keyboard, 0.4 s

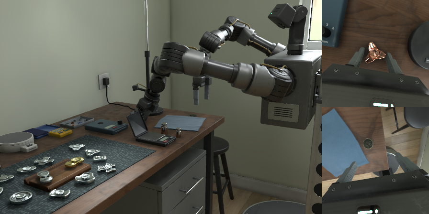R 191 399 1619, 0 100 0, 52 0 86, 110. L -102 467 1524, -40 88 24, 51 0 86, 62. Camera 482, 0 26 97, 100 2 0

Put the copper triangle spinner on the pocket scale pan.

L> x6
